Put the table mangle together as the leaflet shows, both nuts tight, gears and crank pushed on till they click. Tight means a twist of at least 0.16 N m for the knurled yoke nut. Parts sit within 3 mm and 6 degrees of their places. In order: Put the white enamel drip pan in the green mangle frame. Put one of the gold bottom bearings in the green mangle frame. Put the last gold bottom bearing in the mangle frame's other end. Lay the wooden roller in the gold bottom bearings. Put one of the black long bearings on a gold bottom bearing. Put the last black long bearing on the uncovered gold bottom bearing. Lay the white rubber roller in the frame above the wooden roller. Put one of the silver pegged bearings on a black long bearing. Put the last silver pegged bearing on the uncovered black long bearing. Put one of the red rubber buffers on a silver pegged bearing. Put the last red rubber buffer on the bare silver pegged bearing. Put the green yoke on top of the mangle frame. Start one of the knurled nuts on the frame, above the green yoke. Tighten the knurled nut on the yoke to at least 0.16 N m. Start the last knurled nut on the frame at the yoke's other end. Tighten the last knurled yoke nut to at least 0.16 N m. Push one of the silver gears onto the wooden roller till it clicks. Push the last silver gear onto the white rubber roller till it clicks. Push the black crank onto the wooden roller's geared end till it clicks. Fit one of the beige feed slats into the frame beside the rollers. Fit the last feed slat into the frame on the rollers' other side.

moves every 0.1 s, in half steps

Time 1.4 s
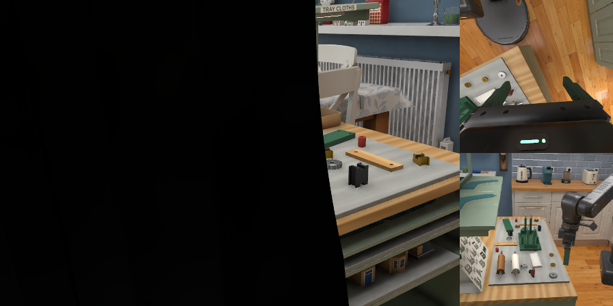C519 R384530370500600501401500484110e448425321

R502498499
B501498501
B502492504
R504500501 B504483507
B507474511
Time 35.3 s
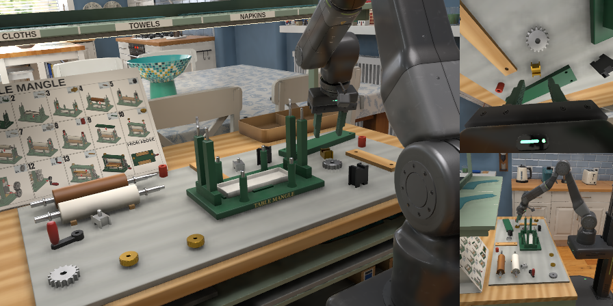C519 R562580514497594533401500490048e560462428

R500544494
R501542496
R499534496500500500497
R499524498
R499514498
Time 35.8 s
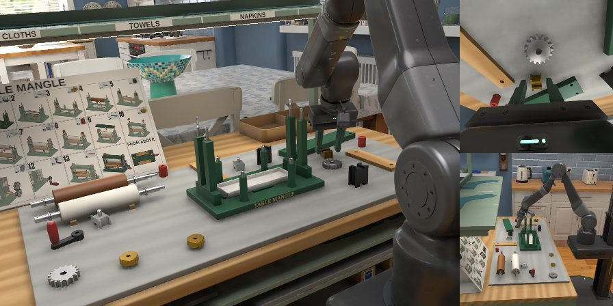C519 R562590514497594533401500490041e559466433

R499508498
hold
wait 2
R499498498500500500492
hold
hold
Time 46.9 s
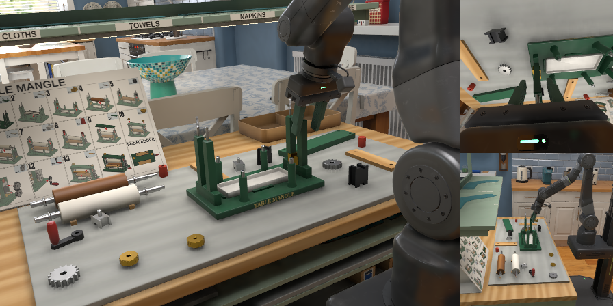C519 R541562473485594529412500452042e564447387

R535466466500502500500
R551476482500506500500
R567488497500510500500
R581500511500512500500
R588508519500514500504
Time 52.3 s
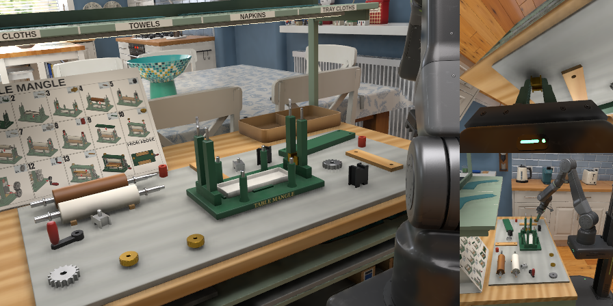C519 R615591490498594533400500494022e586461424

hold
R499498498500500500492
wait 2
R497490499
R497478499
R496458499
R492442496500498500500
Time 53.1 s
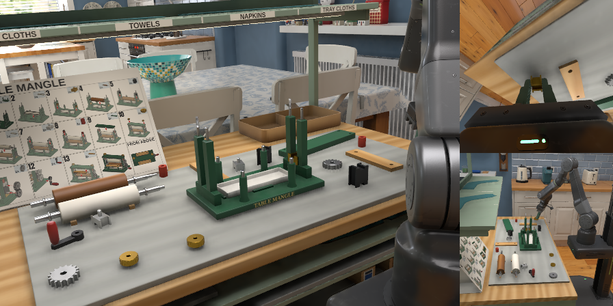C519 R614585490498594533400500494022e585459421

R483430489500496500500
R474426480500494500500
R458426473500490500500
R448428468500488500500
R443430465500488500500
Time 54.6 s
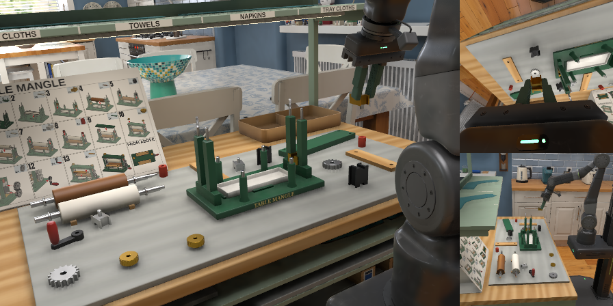C519 R567544464490594532406501466022e572445366

R419476459499492503500
R419480463501490502500
R417484470501492502500
R416486479498492501500
R414488484498494501500
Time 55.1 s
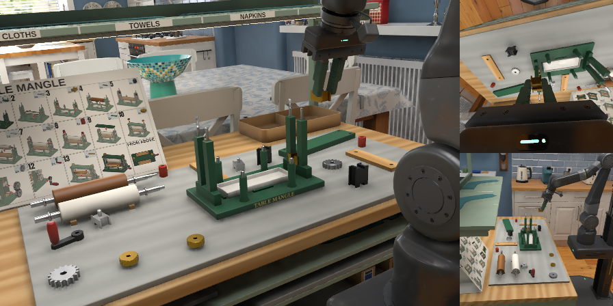C519 R545539456487594530409501460022e577446358

R409496488501494502500
R407502489501494502500
R407502491
R409498495501496502500
R407498495501494502500
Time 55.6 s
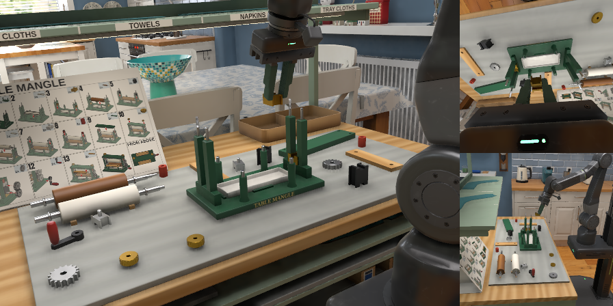C519 R521539453486594530410501456022e576446366

R405498496
R407500495498496501500
R411502496498496501500
R419502493501496502500
R429500492
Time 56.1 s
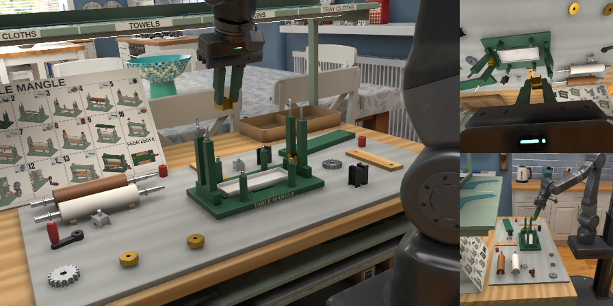C519 R497539452485594530412501453022e566446375

R445500494
R457504499
R470510500500498500500
R478516499
R489522498
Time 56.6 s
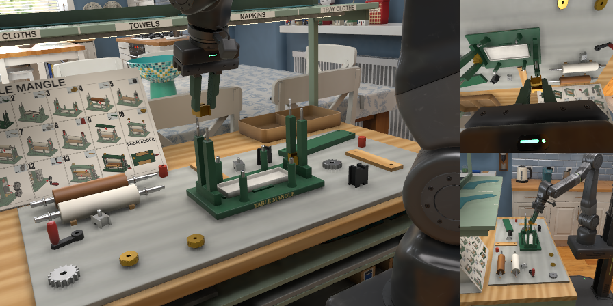C519 R487542451485594529412501452022e558446379

R496526499
R500528500
R500528500
R499526498
R501522497
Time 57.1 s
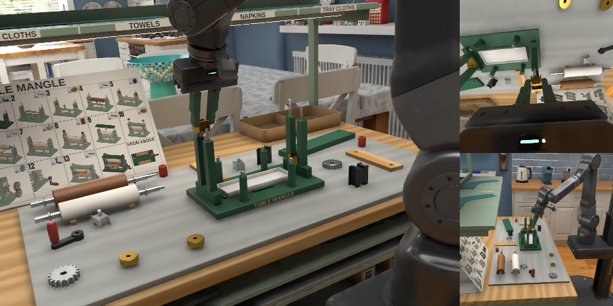C519 R487550451484594529412500452022e554447381

R499516498
R500508500
hold
R503500501
hold
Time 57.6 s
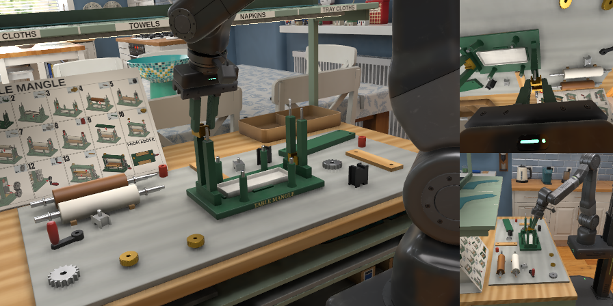C519 R487552451484594529412500452022e553447382

hold
hold
hold
R502498499
R504498501
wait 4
R501500497
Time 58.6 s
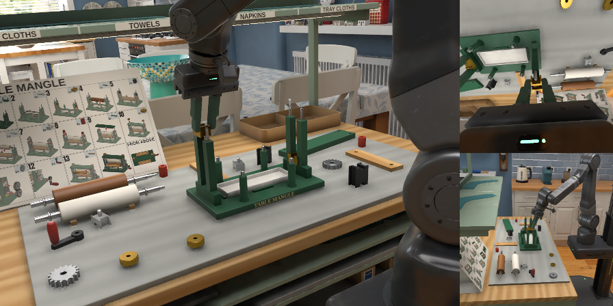C519 R487552451484594529412500452022e553447382

R503500497
hold
R504500499
R502504499
R501506497
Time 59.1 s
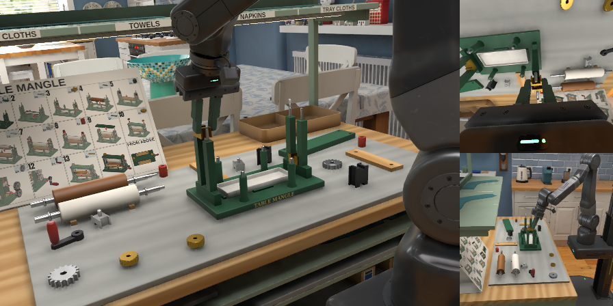C519 R487553451484594529412500452022e553447382

R503506497
R503504497
R502504499
R500506500
R502508499
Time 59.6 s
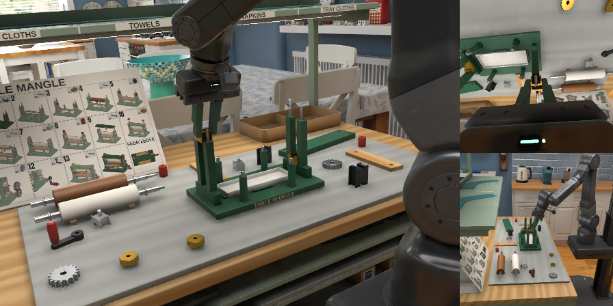C519 R487555450484594529412500452022e552447382

R502506499
R503506501
R503506501
R502508499
R501510497
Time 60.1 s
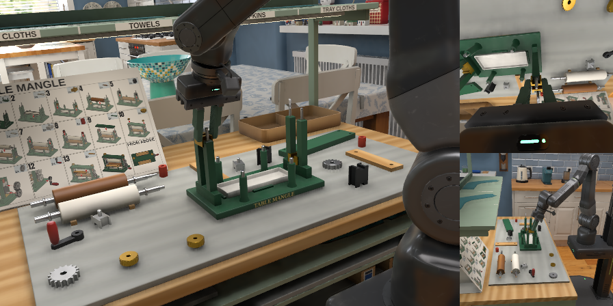C519 R488557451484594529412500452022e551448383

R499510498
R500510500
R502508499
R503508501
R501510502
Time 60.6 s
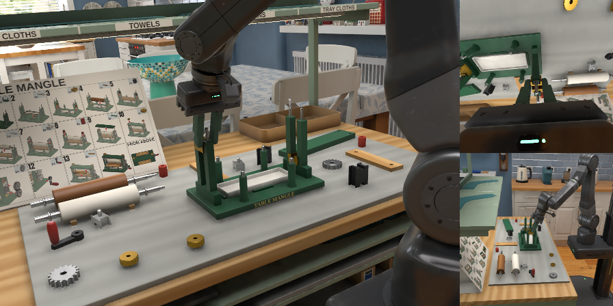C519 R488560451484594529412501452022e550448384

R500512500
R502510499
R502510499
R502510499
R500508500
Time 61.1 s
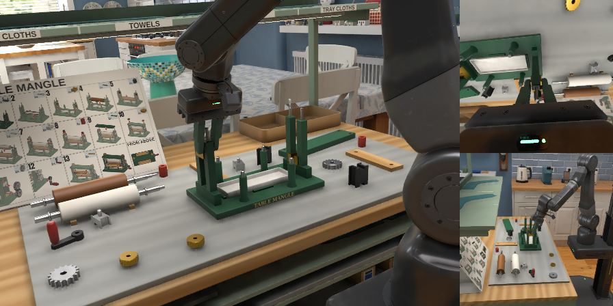C519 R488563451484594529412500452022e548449385

R500508500
R500508500
R501508502
R501508502
R503510501
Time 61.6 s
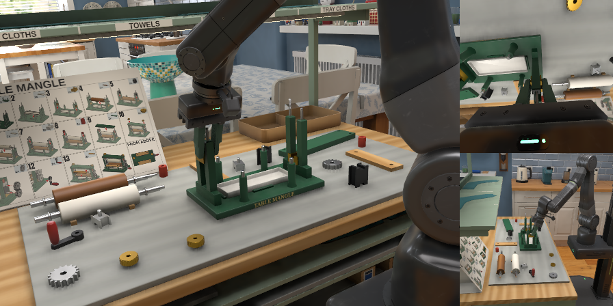C519 R488566451484594529412500452022e546449386

R502512499
R502512499
R502510499
R502508499
R501510497
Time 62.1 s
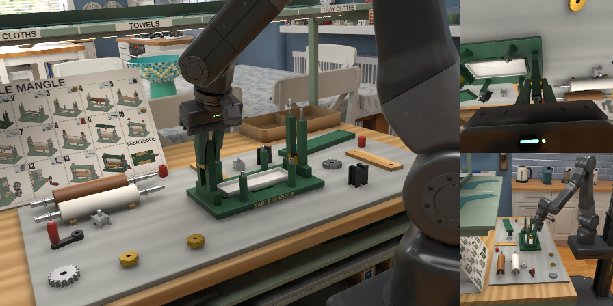C519 R488569451484594529412500452022e544450387

R501510497
R502508499
R503506501
R503504501
R502502499
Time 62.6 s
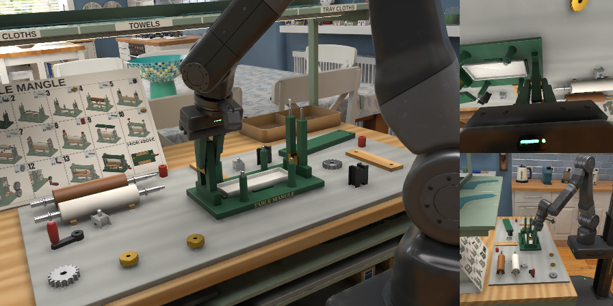C519 R488571451484594529412500452022e543450388

hold
hold
hold
R502498499500500500516
hold
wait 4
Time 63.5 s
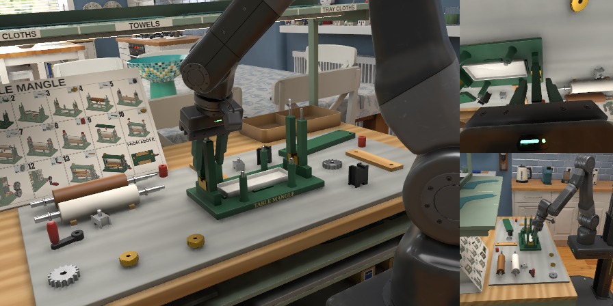C519 R488571451484594529412500452038e543450388

hold
hold
R501492497
R503482497
R501466497
R499454498
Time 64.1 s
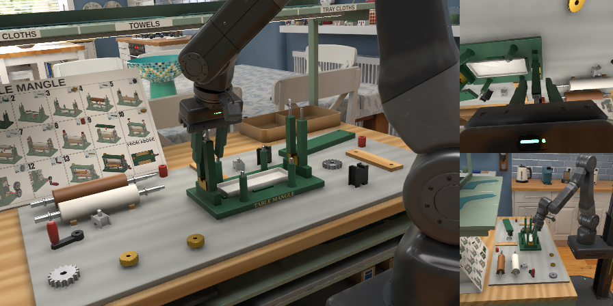C519 R488566450484594529412501452038e545450386

R501442496
R504436494
R504434494
R502438495498498501505
R492446495497492499500
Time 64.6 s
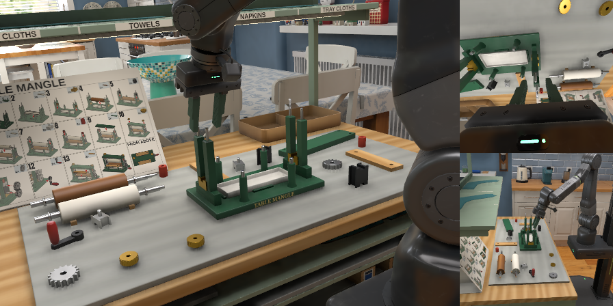C519 R488549449484594529413500451038e555447380

R480458492497486499506
R464476490497478497500
R451490488494472496509
R443498489494466494500
R441502489494464494503
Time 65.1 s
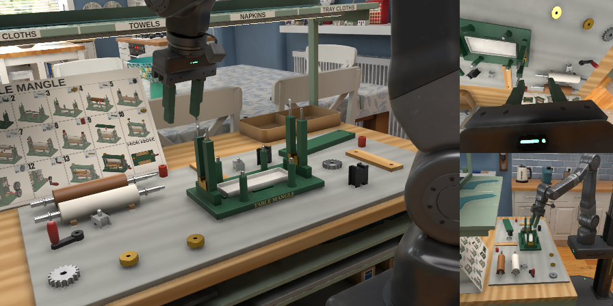C519 R476545446482596520428501431052e552448381

R442510493494464494500
R444518499494462494500
R448524504495462493500
R449526506497464492505
R449528506497464492500
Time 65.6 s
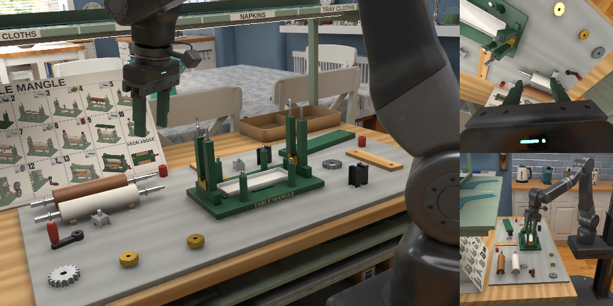C519 R461551446484598510456501410057e537452388

R449530506495462493500
R449530506495462493500
R449530506497464492504
R450532508497464492500
R453536511498462494500
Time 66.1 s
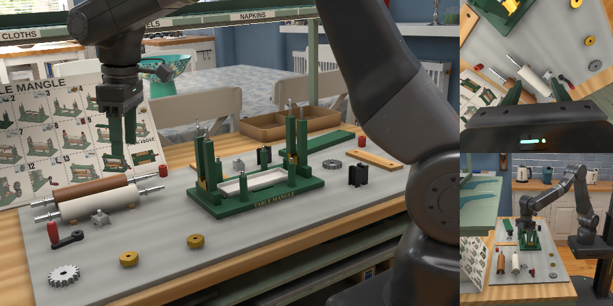C519 R446560449489599501489500401061e521461396

R454540514500462494500
R456542518502464493500
R456544518502464493500
R458544519502464493503
R459542523502464493500
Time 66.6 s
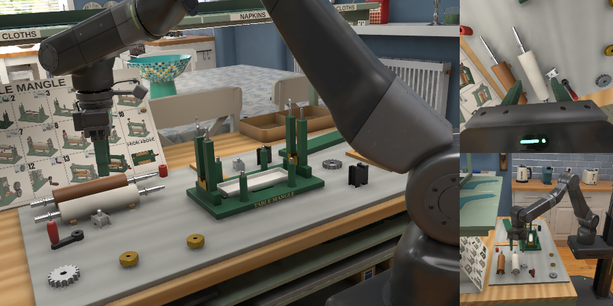C519 R434572454497600499524500403061e505474403

R461538527501468496500
R461530533501474497500
R464522536501480497500
R466516542500484500500
R468510546500488500500
